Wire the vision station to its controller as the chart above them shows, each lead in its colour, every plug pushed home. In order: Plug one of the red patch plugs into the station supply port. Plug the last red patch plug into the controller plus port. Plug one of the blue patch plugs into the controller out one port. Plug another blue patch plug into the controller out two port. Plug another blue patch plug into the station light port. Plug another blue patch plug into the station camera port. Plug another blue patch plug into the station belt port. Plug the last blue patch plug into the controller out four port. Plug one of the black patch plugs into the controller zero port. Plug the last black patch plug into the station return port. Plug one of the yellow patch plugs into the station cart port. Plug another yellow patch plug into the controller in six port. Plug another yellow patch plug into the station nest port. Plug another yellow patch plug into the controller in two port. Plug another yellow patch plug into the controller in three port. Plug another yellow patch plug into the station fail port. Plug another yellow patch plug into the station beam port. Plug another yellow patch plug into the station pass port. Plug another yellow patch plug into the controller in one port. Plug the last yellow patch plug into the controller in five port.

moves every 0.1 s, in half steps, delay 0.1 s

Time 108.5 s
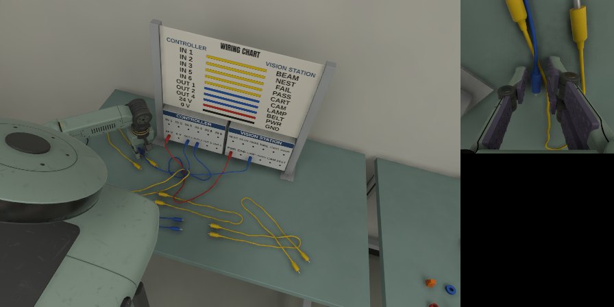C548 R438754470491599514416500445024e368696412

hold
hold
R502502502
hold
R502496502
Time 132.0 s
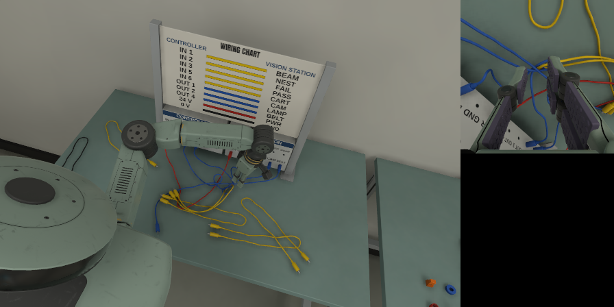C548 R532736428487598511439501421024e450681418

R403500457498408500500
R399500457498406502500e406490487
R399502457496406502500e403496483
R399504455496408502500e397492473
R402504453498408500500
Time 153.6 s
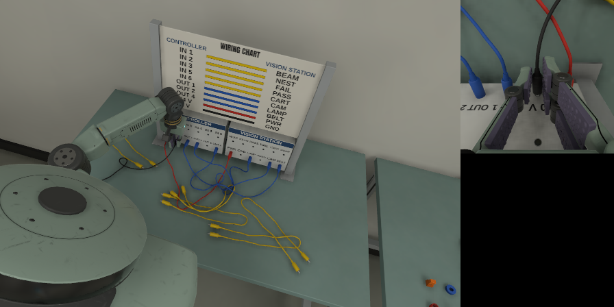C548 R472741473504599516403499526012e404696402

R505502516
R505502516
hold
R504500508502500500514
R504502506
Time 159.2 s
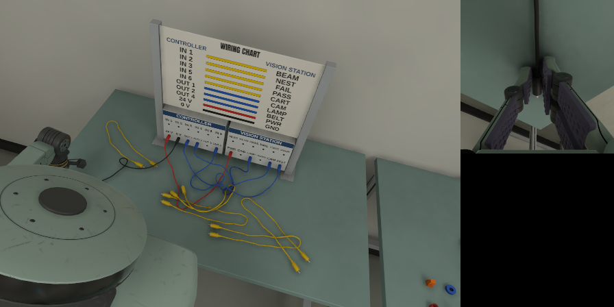C548 R378755418485599492544499410012e367692334

R498470500
R498444498
R498430498
R498434496
R498458498
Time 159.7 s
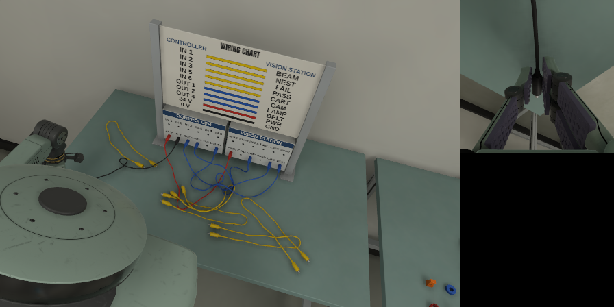C548 R378745418485599492544500410012e368687334

hold
hold
hold
R530488509500510500500
R563474520500520500500
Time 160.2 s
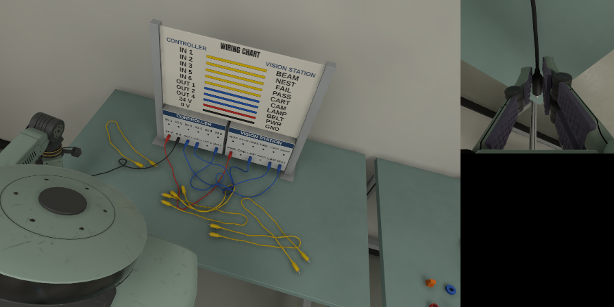C548 R378739417485599492544499410012e368684334

R595464529500532500500
R613458534500540500500
R623454534500546500500
R623454532500548500500
R625452534500550498500
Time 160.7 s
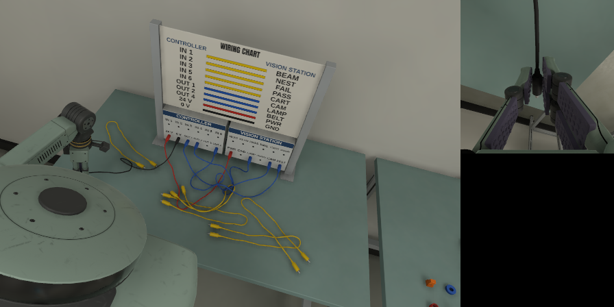C548 R402730424483598497515500401012e372678346

R625452538500552498500
R625454538500554498500
R627456538500556500500
R625456540500556500500
R625458540500556498500
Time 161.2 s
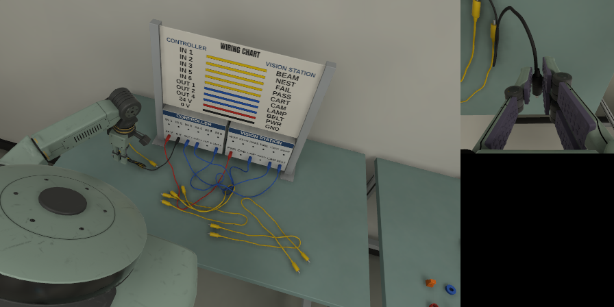C548 R435718434483598505467499405012e382672367

R627464532500556498500
R631474522502556498500
R634492514502558498500
R632510506502558500500
R630526498500556500500
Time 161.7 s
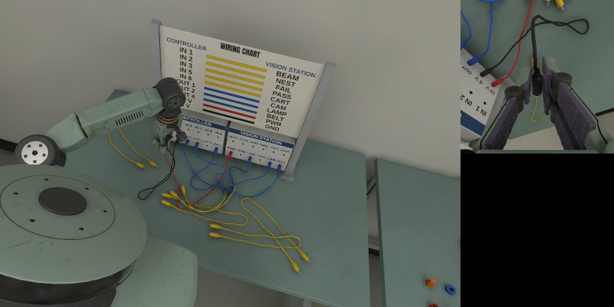C548 R469710441488599512425499434012e400669389

R630534492500556498500
R624544492500554498500
R618554492500552498500
R618564490500552498500
R616568492502550498500
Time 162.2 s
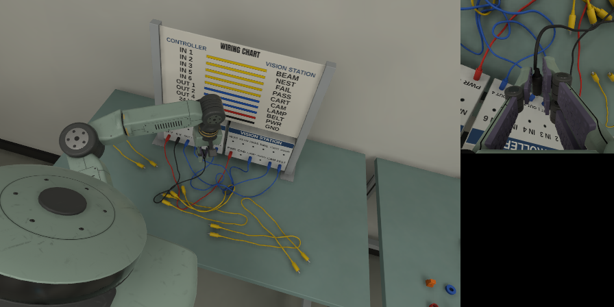C548 R503719439495599516402499478012e420674405

R608572502502546498500
R600574515500542498500
R573568540500536498500
R544554561500528498500
R522534559
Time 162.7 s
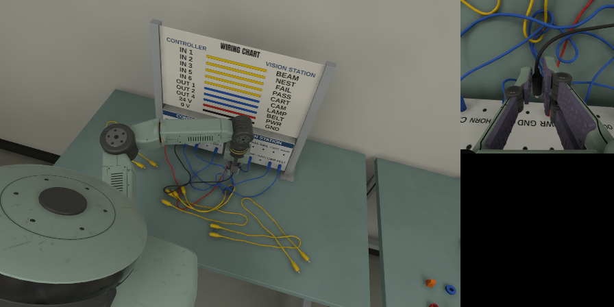C548 R529738441502599516402499519012e439685415

R511518544502504498500
R505506528
R503502520
R502500514
R502500510
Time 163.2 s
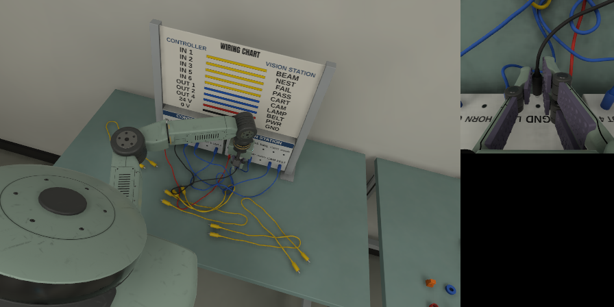C548 R533742452504599516403500526012e444689416

hold
R500500502
hold
hold
hold
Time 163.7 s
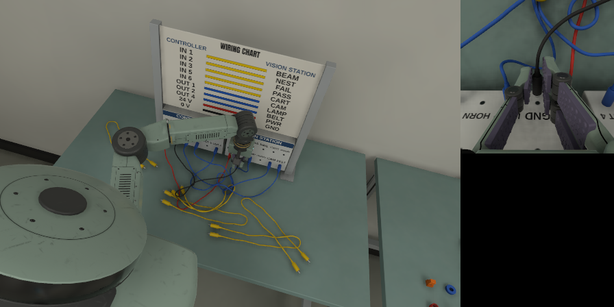C548 R534743453504599517403500526012e445689417

hold
hold
hold
hold
R502496508
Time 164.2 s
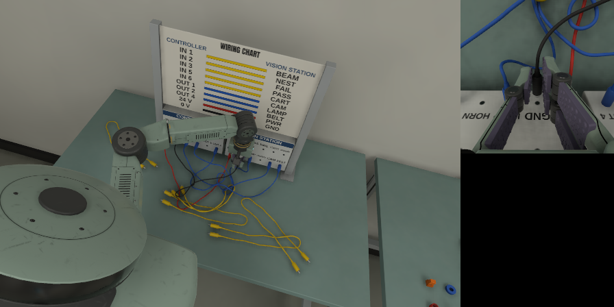C548 R534743453504599517403500526012e445689417

R504494514
R505496516
R505498518
R503500518
R503500518
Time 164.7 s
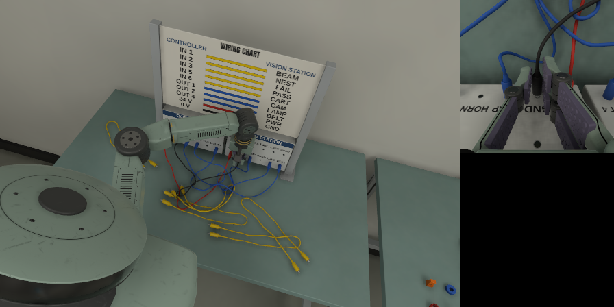C548 R534742456504599516403500525012e447689417

R505500518
R505502518
R506502512
R504500512504500498514
R504500508
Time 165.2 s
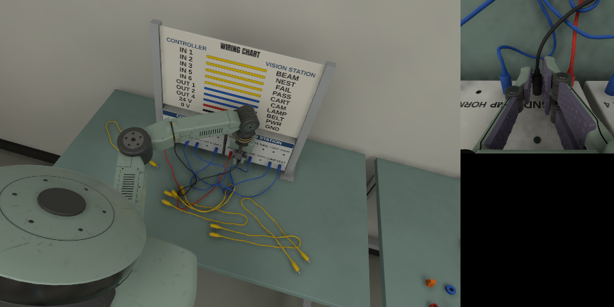C548 R535742458503599515403499525012e449689417

R502500504
R500500500500500500496
R500500498
hold
hold
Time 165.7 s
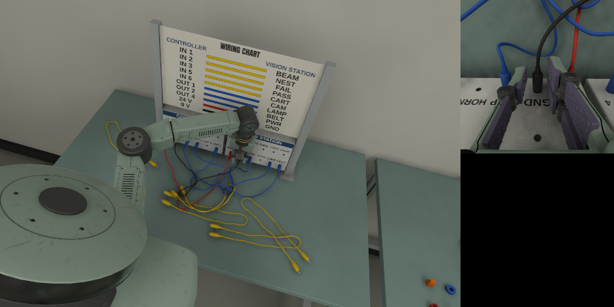C548 R535742459504598517403500525022e448689417

hold
hold
hold
R500500500500502500511
hold
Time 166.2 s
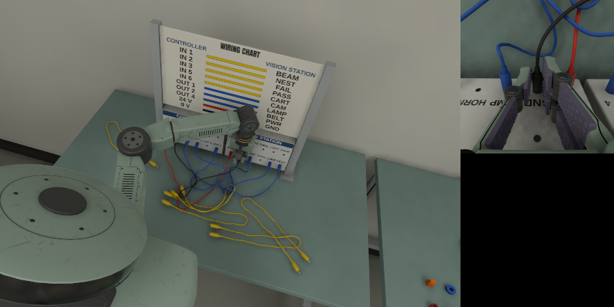C548 R535742459504599517403500525013e448689417

hold
hold
R500496498
R496478492500498500500
R487462482500494500500
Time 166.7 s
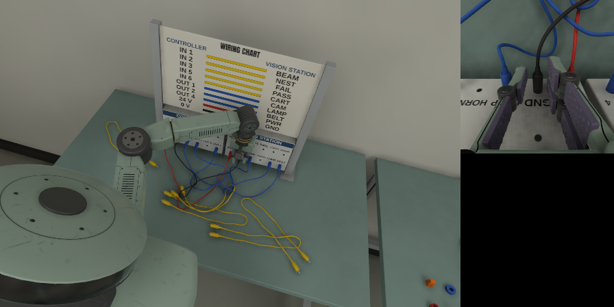C548 R535741458504599517403500526024e448689417

R447474460498484500500
R408498443498474500500
R382514434496464500500
R376518432494460500500
R380522432494460502500
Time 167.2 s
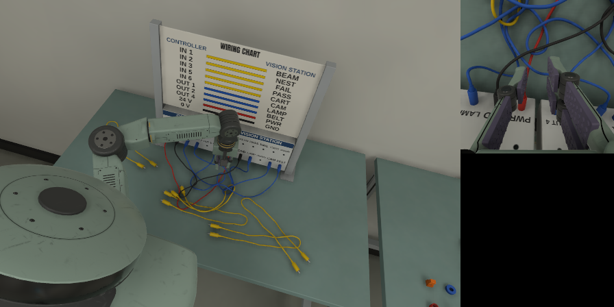C548 R515738445501599516400500504024e431685413

R388522436494462502500
R402520447494468500500
R413518455496474500500
R435514466496480500500
R453510476496486502500
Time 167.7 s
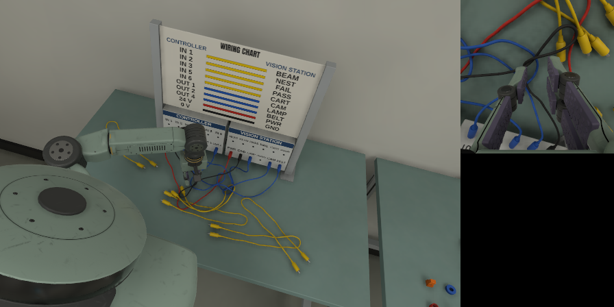C548 R489743431497599513403501476024e405685400

R472504487
hold
R500500500
hold
hold
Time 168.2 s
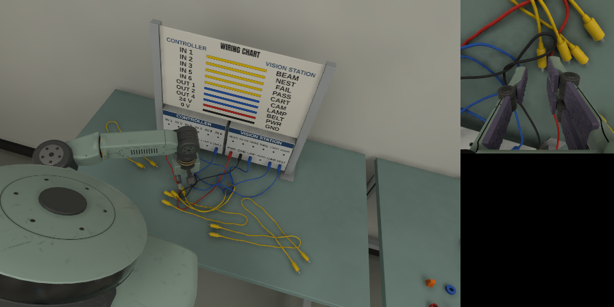C548 R484744429496599512404500472024e400685396

hold
R508500502498522500500
R516502507494546498500
R524504511490568500500
R528506513488584502500
R532508513488590502500
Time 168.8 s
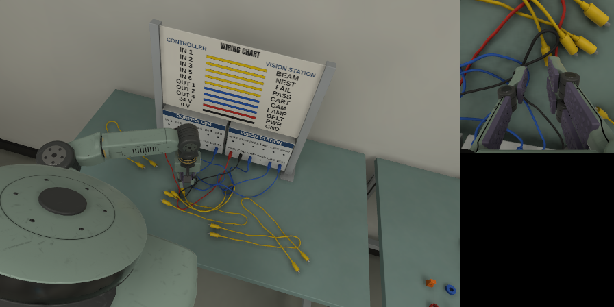C548 R487744430499600508400499501024e401688398

R532514515488586504500
R522524511494558504500
R510534504498524502500
R502532502500506500500
R500526500500502500476
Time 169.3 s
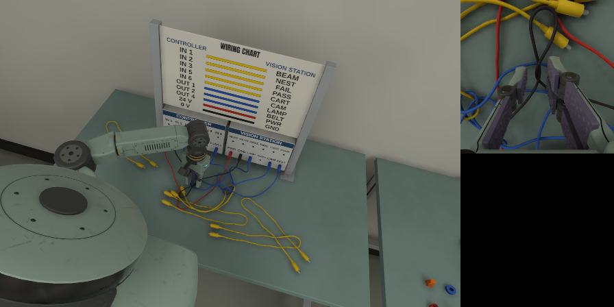C548 R493749433499600500417499556024e408695404

R498516500
hold
hold
hold
hold
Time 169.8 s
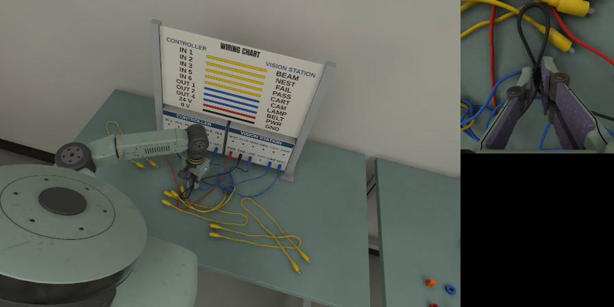C548 R493753433499600500418499557006e408697405

hold
hold
R502498500
R506492502500494500500
R510484506500486500500
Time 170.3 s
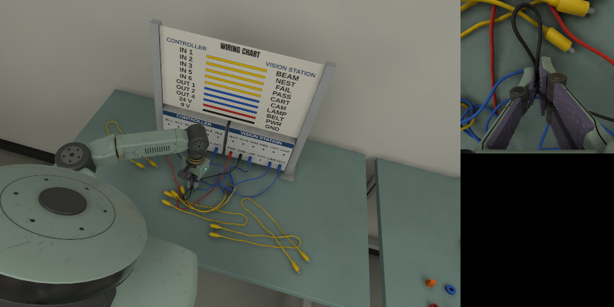C548 R493753433499600500418499557004e408696405

R520484513500470500500
R527488519500454498500
R531496523500442500500
R531502523500434500500e531498517
R529506521502440500500
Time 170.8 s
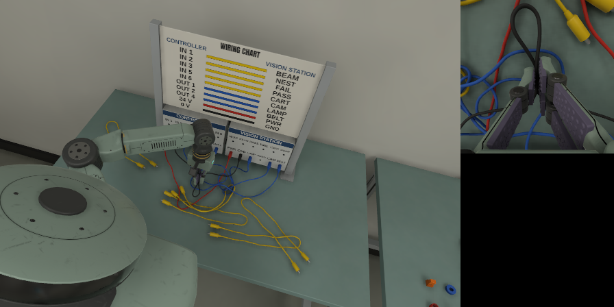C548 R498750437499600500404500528004e413693407

R521506517502456500520
R512502510500474498500
hold
R500500502
hold
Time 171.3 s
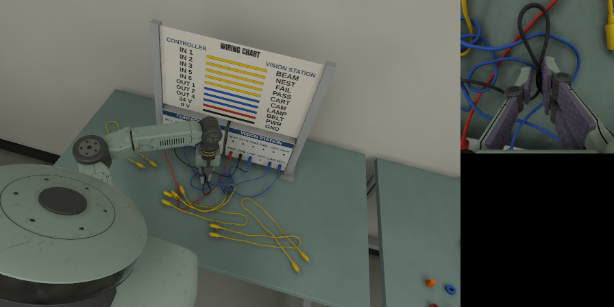C548 R503751440500600499400500494016e418693410

hold
R500496500
R498476500
R494454500502498502500
R474454487504490502500
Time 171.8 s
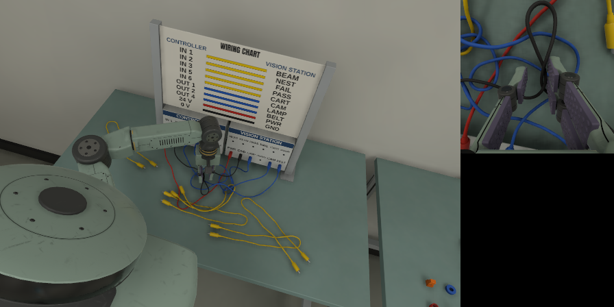C548 R503749441500600500400500494024e418693410

R451466472508478500500
R429488460510470500500
R419500455510466502500
R429508462508470504500
R445510470506476504500
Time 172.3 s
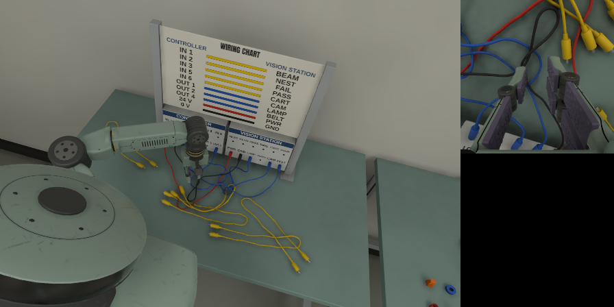C548 R490742433498600507403500475024e405687401

R469506483504486502500
hold
hold
hold
hold
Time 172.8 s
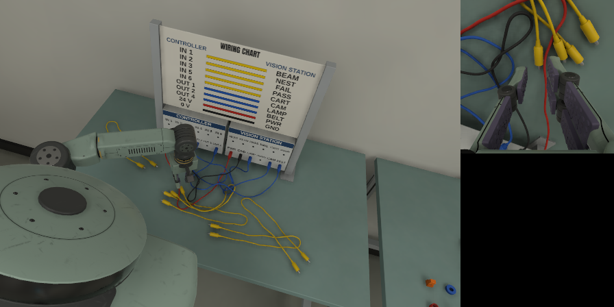C548 R482743429496599510407500463024e398685395

R504514494500496500500
R508528486500494500500
R513536482502492502500
R511532484502492502500
R506524488
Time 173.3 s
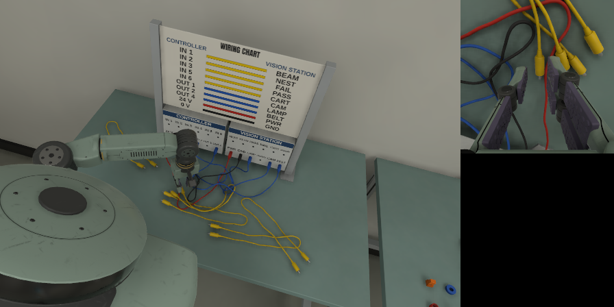C548 R484748427495599510408500460024e399686396

R500516496
R496514498
R496516496
R496514496
R496512498
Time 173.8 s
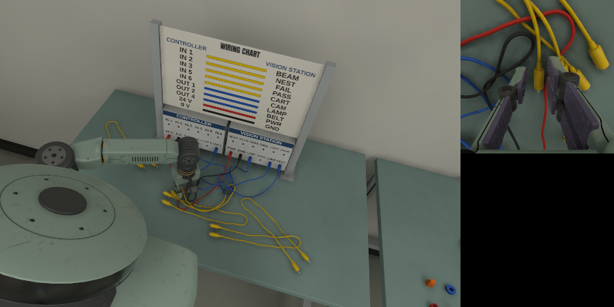C548 R484753425494599511409499458024e399688397

R498510498
R498508498500500500476
hold
hold
hold
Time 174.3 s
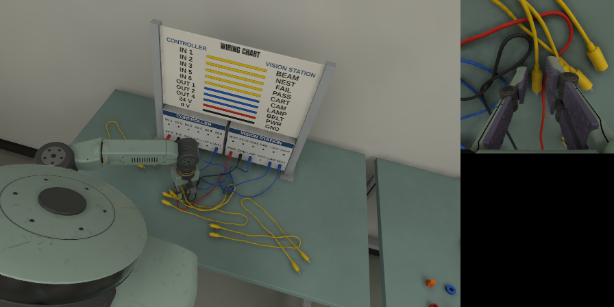C548 R483754425494599510409499458019e399688397

hold
hold
hold
hold
R500488500
